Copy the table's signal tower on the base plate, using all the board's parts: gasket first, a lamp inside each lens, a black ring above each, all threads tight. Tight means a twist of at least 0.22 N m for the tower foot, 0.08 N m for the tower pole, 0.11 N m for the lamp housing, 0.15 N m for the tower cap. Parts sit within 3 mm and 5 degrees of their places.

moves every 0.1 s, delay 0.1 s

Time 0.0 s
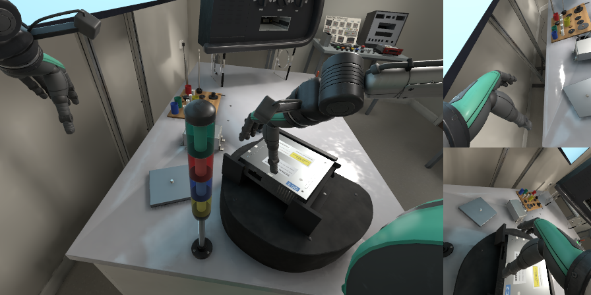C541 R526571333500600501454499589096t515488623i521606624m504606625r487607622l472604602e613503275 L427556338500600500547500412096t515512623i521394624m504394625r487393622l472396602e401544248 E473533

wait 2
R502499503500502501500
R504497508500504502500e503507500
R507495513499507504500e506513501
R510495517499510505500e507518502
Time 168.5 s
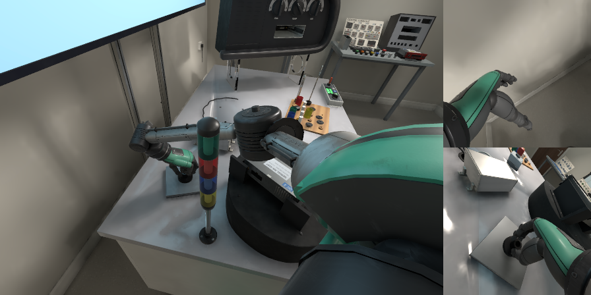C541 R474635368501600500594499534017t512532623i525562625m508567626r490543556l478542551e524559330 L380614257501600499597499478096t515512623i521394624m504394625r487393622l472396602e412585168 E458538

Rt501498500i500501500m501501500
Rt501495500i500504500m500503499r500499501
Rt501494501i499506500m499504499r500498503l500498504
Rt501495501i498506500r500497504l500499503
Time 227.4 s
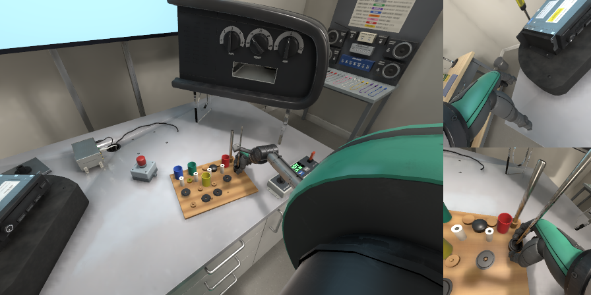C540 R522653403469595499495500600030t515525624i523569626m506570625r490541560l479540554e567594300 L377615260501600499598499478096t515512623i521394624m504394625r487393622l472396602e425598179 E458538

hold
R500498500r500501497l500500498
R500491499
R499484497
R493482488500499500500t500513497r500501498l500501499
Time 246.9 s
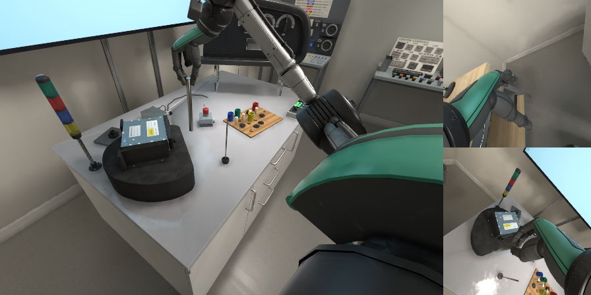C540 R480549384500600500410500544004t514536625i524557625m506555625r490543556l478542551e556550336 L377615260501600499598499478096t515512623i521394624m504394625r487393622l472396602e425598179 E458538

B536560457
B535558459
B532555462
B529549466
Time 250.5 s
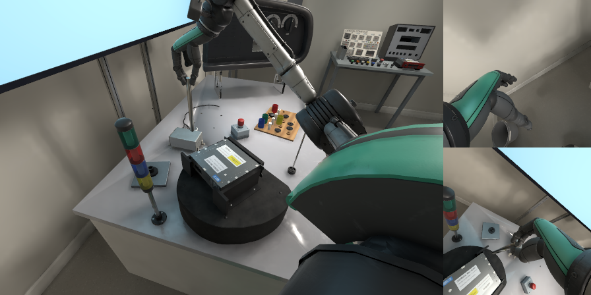C540 R480549384500600500410500544004t515536624i524557625m506554625r490543556l478542551e556550336 L377615260501600499598499478096t515512623i521394624m504394625r487393622l472396602e425598179 E458538

B543522492
B541521492
B540521492
B538520492
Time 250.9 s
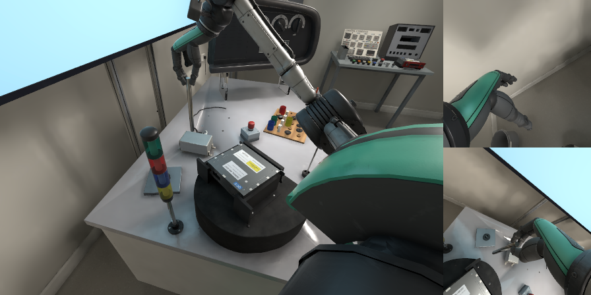C540 R480549384500600500410500544004t515536624i524557625m506554625r490543556l478542551e556550335 L377615260501600499598499478096t515512623i521394624m504394625r487393622l472396602e425598179 E458538

B536519493
B534517494
B532516494
B528515494
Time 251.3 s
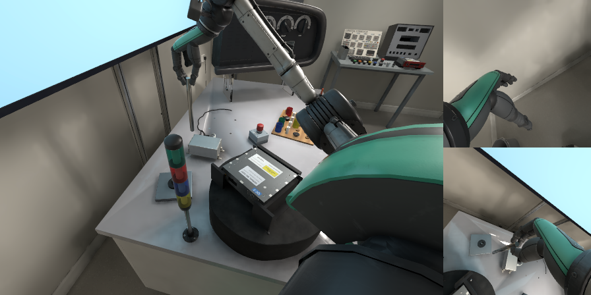C540 R480549384500600500410501544004t515536624i524557625m506554625r490543556l478542551e556550336 L377615260501600499598499478096t515512623i521394624m504394625r487393622l472396602e425598179 E458538

B525513495
B523512496
B520510497
B517509497
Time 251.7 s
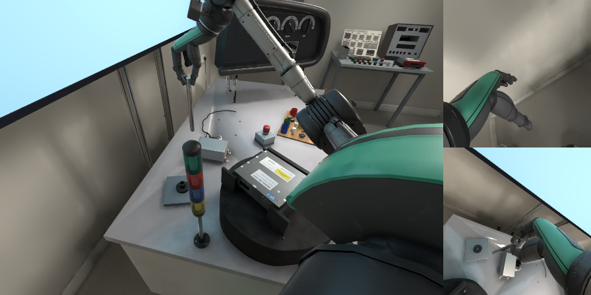C540 R480549384500600500410500544004t515536624i524557625m506554625r490543556l478542551e556550336 L377615260501600499598499478096t515512623i521394624m504394625r487393622l472396602e425598179 E458538

Ri498494498m500495498 B513507497
B510505498
B507503499
hold
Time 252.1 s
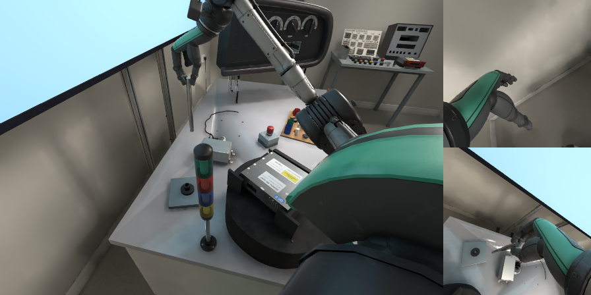C540 R480549384500600500410501544005t515536624i524557625m506554625r490543556l478542551e556550336 L377615260501600499598499478096t515512623i521394624m504394625r487393622l472396602e425598179 E458538

hold
hold
hold
Re506494500
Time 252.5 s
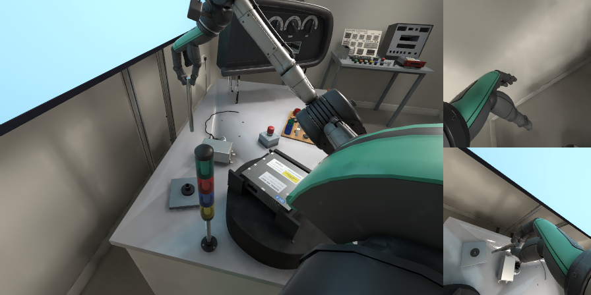C540 R480549384500600500410500544005t515536624i524557625m506554625r490543556l478542551e556550336 L377615260501600499598499478096t515512623i521394624m504394625r487393622l472396602e425598179 E458538

Re513485500
Re517481499
Rt500511497m500495497e516478499
Rt500512496i499493497e515479498
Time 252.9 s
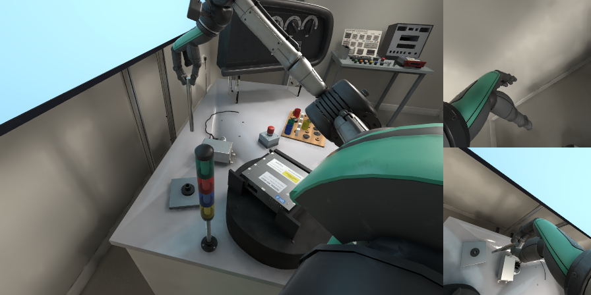C540 R480549384501600500410501543005t515536624i523557625m506554625r490543556l478542551e562543335 L377615260501600499598499478096t515512623i521394624m504394625r487393622l472396602e425598179 E458538

Rt500513496m500494496e512481498
Re510482498
Re510483497
R500499500e509482497
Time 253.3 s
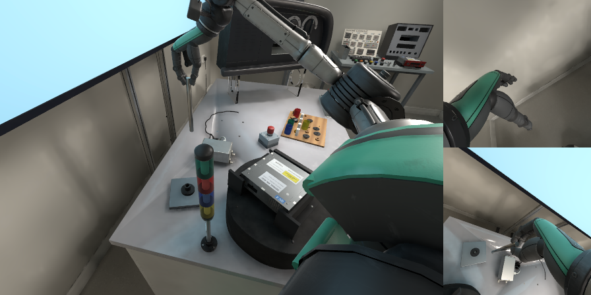C540 R480549384501600500410501544004t515536624i524557625m507555624r490543556l478542551e566536335 L377615260501600499598499478096t515512623i521394624m504394625r487393622l472396602e425598179 E458538

Re506484498
Re506485498
Re505486497 Le500500499
Re504485496
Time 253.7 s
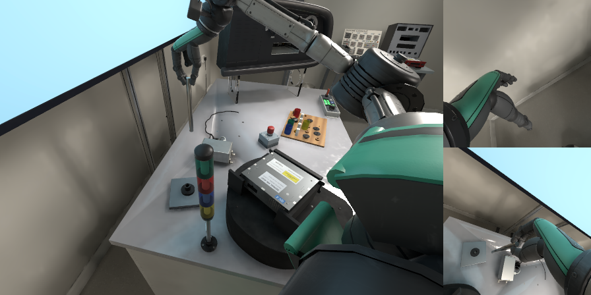C540 R480549384500600499410500544004t515536624i524557625m507555624r490543556l478542551e568529333 L377615260501600499598499478096t515512623i521394624m504394625r487393622l472396602e425598179 E458538

hold
hold
hold
hold
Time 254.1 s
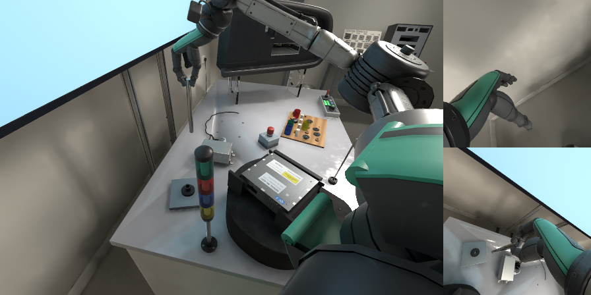C540 R480550384500600499410500544004t515536624i524557625m507555624r490543556l478542551e569528333 L377616260501600499598499478096t515512623i521394624m504394625r487393622l472396602e425598179 E458538

hold
R495511498500495500500
R489525495500489500500
R484541493500482500500e495509503
R482550492500477500500e491510504
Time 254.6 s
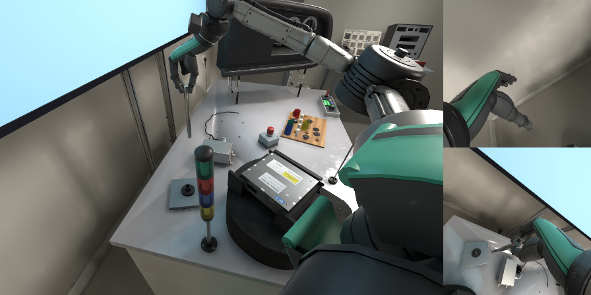C539 R476559383500600500405501531004t515536624i524557625m507555624r490543556l478542551e567530334 L377616260501600499598499478096t515512623i521394624m504394625r487393622l472396602e425598179 E458538

R483557492500474500500t500513496m499493497
R486558493500472501500
R490559495500470501500
R493558496500469501500m500493496
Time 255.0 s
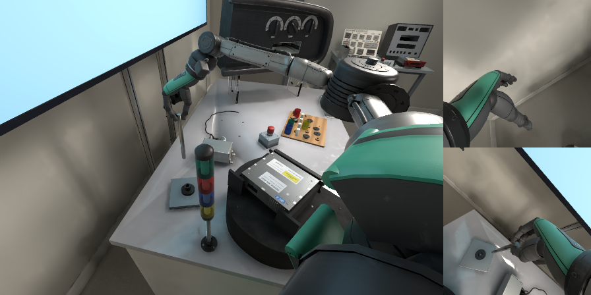C540 R470582380501600500400501492004t515537624i524557625m506554625r490543556l478542551e561536336 L377615260501600499598499478096t515512623i521394624m504394625r487393622l472396602e425598179 E458538

R496555498500468501500
R497549499500469501500e465518504
R499537499501475501500
R500523499501483500500
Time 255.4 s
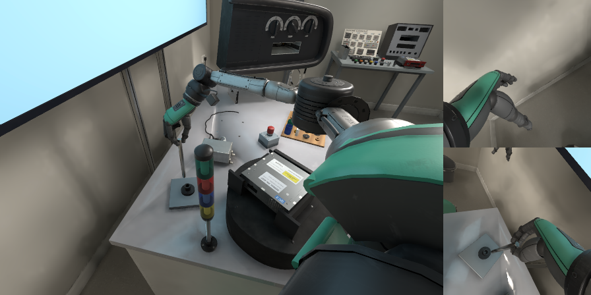C540 R469601379500600499410500456004t515536624i524557625m507555625r490543556l478542551e551543337 L377615260501600499598499478096t515512623i521394624m504394625r487393622l472396602e425598179 E458538

R501511499501491500500
hold
hold
hold
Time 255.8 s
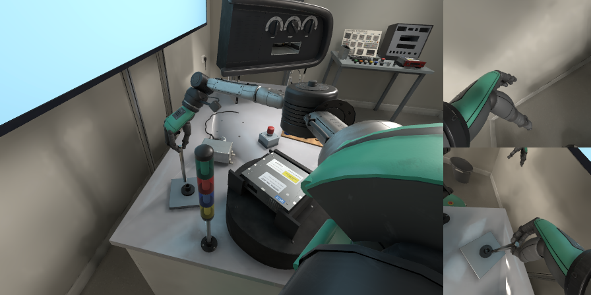C540 R469605379500600500416500446004t515536624i524557625m507555625r490543556l478542551e545546338 L377615260501600499598499478096t515512623i521394624m504394625r487393622l472396602e425598179 E458538

hold
R502500497
R505500493
R507502491
R507502491
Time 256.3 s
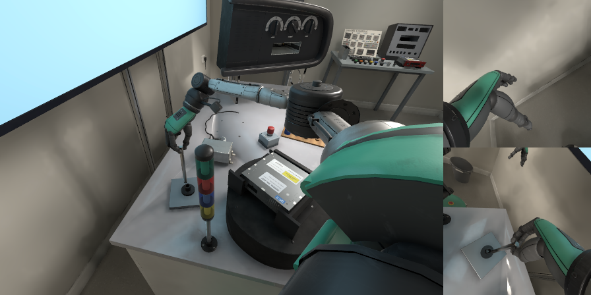C540 R470605378500600501416500446004t515536624i524557625m507555625r490543556l478542551e547546338 L377615260501600499598499478096t515512623i521394624m504394625r487393622l472396602e425598179 E458538

R504502494
R501500498499500500500
hold
hold
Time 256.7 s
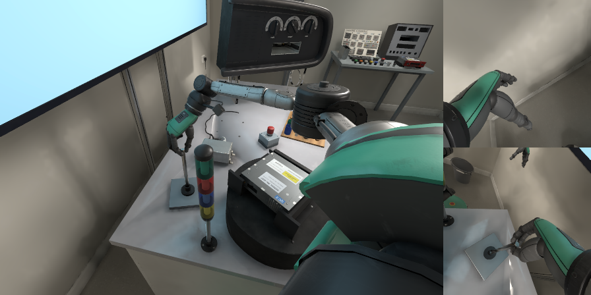C540 R471606376500600500416500446004t515536624i524557625m507555625r490543556l478542551e550546337 L377615260501600499598499478096t515512623i521394624m504394625r487393622l472396602e425598179 E458538

hold
hold
R501502499t502513495
R500505499
R500507499
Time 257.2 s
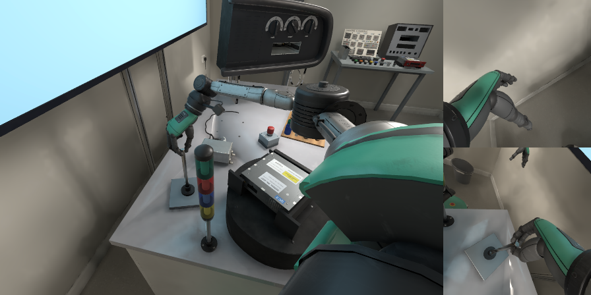C540 R471607376500600500416500446004t515537624i524557625m507554624r490543556l478542551e550546337 L377615260501600499598499478096t515512623i521394624m504394625r487393622l472396602e425598179 E458538

R500507499501500500500
R502506498
R502506497502500501500
R502505497502500501500
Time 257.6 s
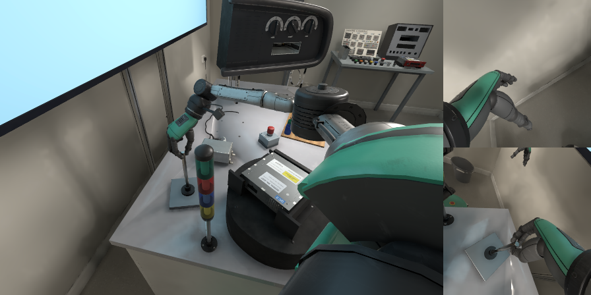C540 R472609375500600501416500446004t516537624i524557625m507554624r490543556l478542551e552547337 L377615260501600499598499478096t515512623i521394624m504394625r487393622l472396602e425598179 E458538

R502505497502500501500
R502503498t500513496i498492497
hold
R501502500500500500500
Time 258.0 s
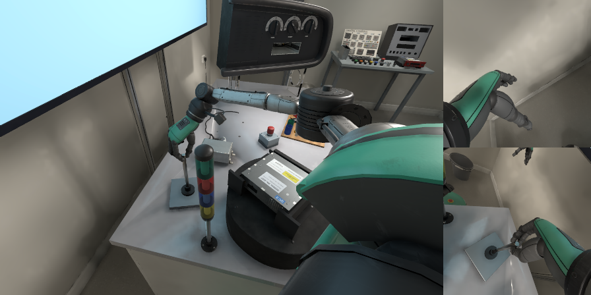C540 R472611375498600503416500446004t516537624i524557625m507554624r490543556l478542551e553547337 L377615260501600499598499478096t515512623i521394624m504394625r487393622l472396602e425598179 E458538

hold
R501502500500503500500
R501502500500521499500
R501502500500541499500e534490494
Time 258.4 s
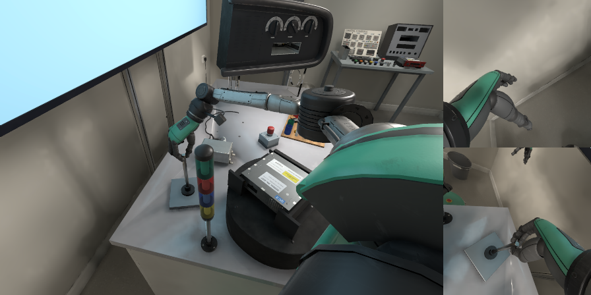C540 R472611375499600504411501455004t515537624i524557625m507554624r490543556l478542551e556547336 L377615260501600499598499478096t515512623i521394624m504394625r487393622l472396602e425598179 E458538

R502502499500548500500
R501502499500544501500
R500502499500540501500
R500502499500539500500
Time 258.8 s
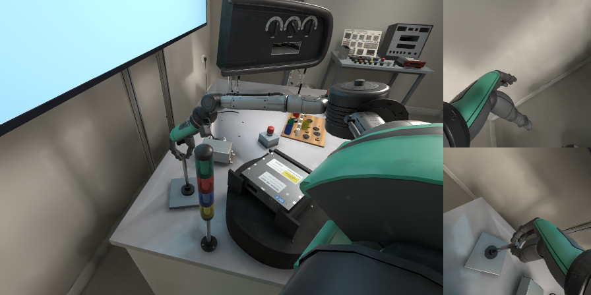C540 R472611374501600504401500515004t515537624i524557625m507554624r490543556l478542551e567543334 L377615260501600499598499478096t515512623i521394624m504394625r487393622l472396602e425598180 E458538

R500502499500539499500
R499502499500539499500
R499502499501541500500
R499502500501546500500
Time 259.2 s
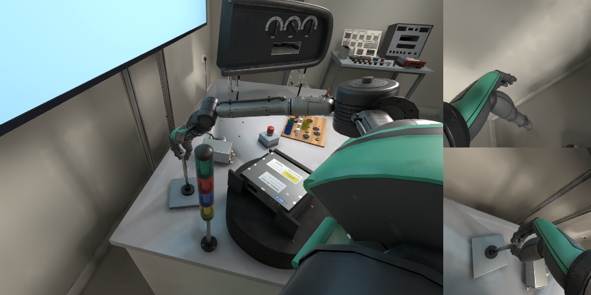C540 R472611374503600502424501564004t515537624i524557625m506554624r490543556l478542551e568542333 L377615260501600499598499478096t515512623i521394624m504394625r487393622l472396602e425598179 E458538

R499502500500550500500
R498502501500555499500
R498502501501560499500e454508510
R498502501501562499500
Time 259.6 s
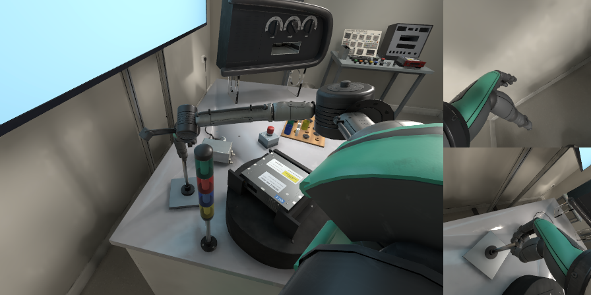C540 R472611374503600500488501599004t515536624i524556625m506554624r490543556l478542551e556545337 L377615260501600499598499478096t515512623i521394624m504394625r487393622l472396602e425598180 E458538

R498501502501562499500
R498499502500562499500e444512500
R498496502500559499500
R498496502500539499500
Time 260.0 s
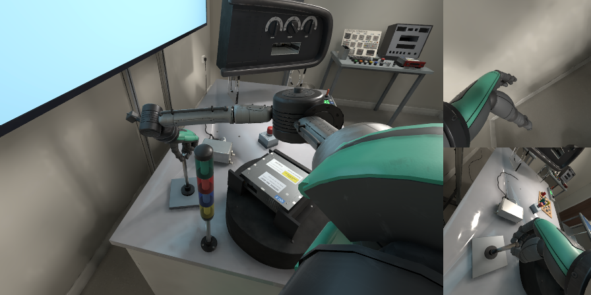C540 R471611374502600497566501575004t514536624i524556625m506554624r490543556l478542551e536550337 L377615260501600499598499478096t515512623i521394624m504394625r487393622l472396602e425598180 E458538

R499496501501517499500
hold
Rt504514496i498494498
R499497502500500500500
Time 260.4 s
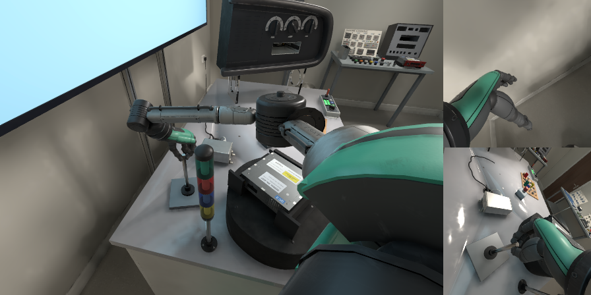C540 R471611374502600497577500564004t514536624i524556625m506555624r490543556l478542551e532551336 L377615260501600499598499478096t515512623i521394624m504394625r487393622l472396602e425598179 E458538

hold
hold
Rt503511496i499495498m499495497
Rt501504499i500498499m500498499
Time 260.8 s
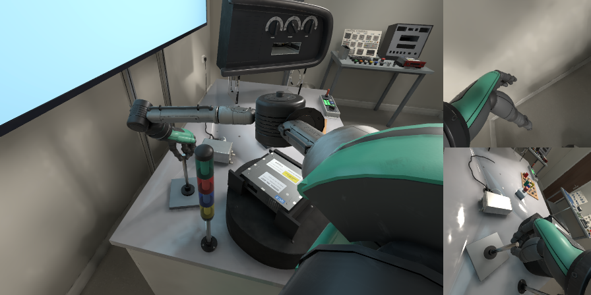C540 R471611374503600496577500564004t514536625i524556625m506555624r490543556l478542551e532551336 L377615260501600499598499478096t515512623i521394624m504394625r487393622l472396602e425598179 E458538

Rt500499500i500501500m500501500
Rt500499500i500502500
Rt500498500i500502500m500502500
Rt501498500i500503500m500502500
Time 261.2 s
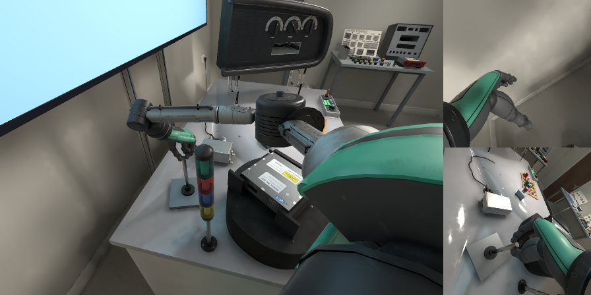C540 R471610374502600497577500564009t513533625i524558625m506557625r490543556l478542551e531551336 L377615260501600499598499478096t515512623i521394624m504394625r487393622l472396602e425598179 E458538

Rt501496499i500505500m500506499r500499501l500499501
Rt501497500m500506500r500497503l500500503
Rt501498500r500498506l500499503
Rr500499504l501498506
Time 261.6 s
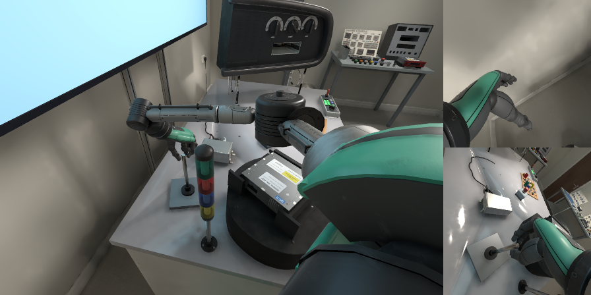C540 R471610374502600497577500564018t514530625i524562625m506563625r490540559l478541554e531551336 L377615260501600499598499478096t515512623i521394624m504394625r487393622l472396602e425598179 E458538

R500499500500496500500r500500503
R501500500500476500500i500501501r500500502l500500503e521493504
R501500499500455501500t500501500r500500502l500500502
R502500498500443501500r500500502
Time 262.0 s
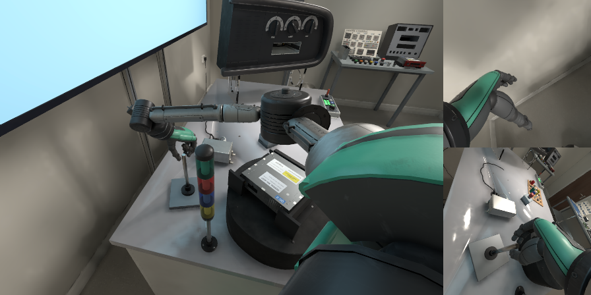C540 R472610374503600498553500585019t515530625i524564626m506564625r490540563l478540558e539548337 L377615260501600499598499478096t515512623i521394624m504394625r487393622l472396602e425598179 E458538

R502499498500440502500r500500502e556488498
R503500498500439502500r500500502
R502500499500439502500
R502501499499441501500
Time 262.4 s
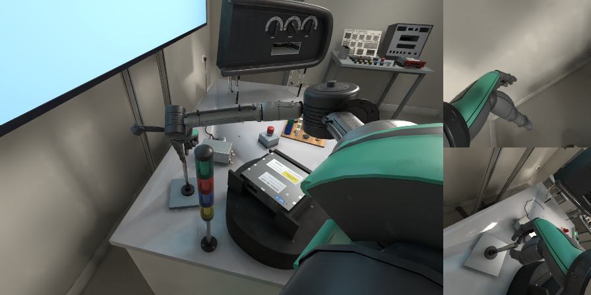C540 R472610374503600500472501596018t515530625i524564626m506564625r490540566l478539559e560545336 L377615260501600499598499478096t515512623i521394624m504394625r487393622l472396602e425598179 E458538

R501500500499444502500e532489491
R501499501499450502500
R501499502499456502500
R501499502499460502500
